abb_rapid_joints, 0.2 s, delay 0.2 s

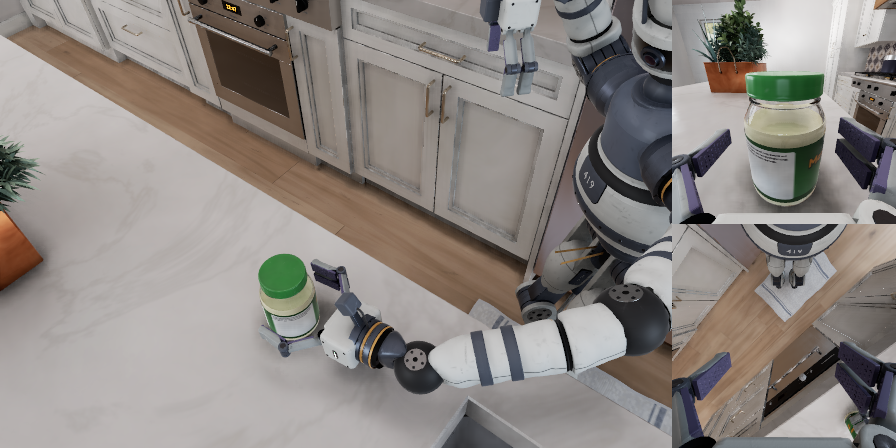R joints 159 8 74 67 -31 -109 61, 280 -28 227, 0 0 -100, 0 100 0, 120. L joints 111 43 56 52 31 -37 76, 669 263 62, 76 -64 -9, -64 -76 0, 120. Torso joints 442. Camera 572 745 762, 1 -67 -75, -99 8 -9
T_ROB_R: MoveAbsJ [159.2,8.2,74.1,67.3,-31.2,-109.2,60.6], vmax, fine, tool0;
T_ROB_R: g_MoveTo 120.0;
T_ROB_L: MoveAbsJ [111.1,43.0,55.9,52.4,31.5,-36.6,76.1], vmax, fine, tool0;
T_ROB_L: g_MoveTo 120.0;
Set_torso [442.4];

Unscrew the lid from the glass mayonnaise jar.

T_ROB_R: MoveAbsJ [159.1,8.2,74.1,67.3,-31.1,-109.2,60.6], vmax, fine, tool0;
T_ROB_L: MoveAbsJ [109.7,40.5,56.4,49.4,32.1,-36.6,76.2], vmax, fine, tool0;
